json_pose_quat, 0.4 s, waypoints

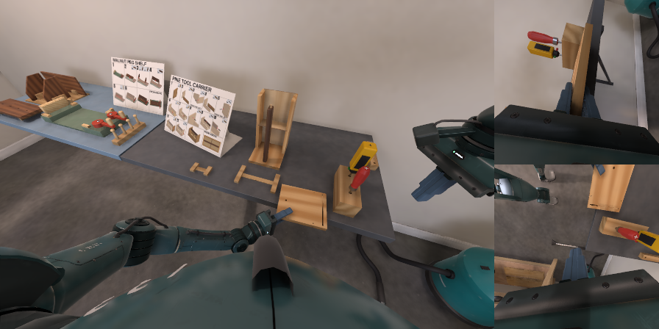R 339 -313 308, 0 0 -100, 98 18 0, 0. L 444 -111 7, 56 -83 0, 0 0 -100, 18. Base. Head 6 46. Camera 110 8 593, 69 7 -72, 10 -100 0
{"right": {"position": [0.339, -0.313, 0.308], "rotation": [0.000, 0.641, 0.767, 0.000], "gripper": 0.000}, "left": {"position": [0.444, -0.111, 0.007], "rotation": [0.208, -0.210, 0.676, -0.675], "gripper": 0.018}, "base": [0.000, 0.000, 0.000], "head": [0.099, 0.798]}

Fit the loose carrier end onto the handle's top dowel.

{"left": {"position": [0.443, -0.111, 0.009], "gripper": 0.000}, "head": [0.098, 0.798]}
